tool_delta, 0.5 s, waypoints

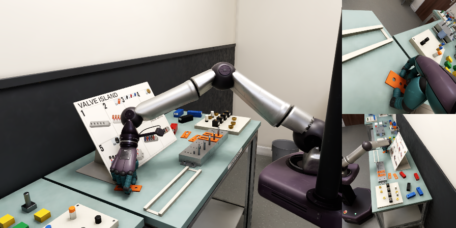R -142 476 732, 0 100 0, -14 0 -99, 16, tips 17 24 107, 17 67 107, 7 44 64, -10 41 57, -22 41 52. Base. Camera 472, -1 29 96, 100 3 0

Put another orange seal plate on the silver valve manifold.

R517477440499501499485t500508497i501491496m500500499r499501500l500500500 B500499500
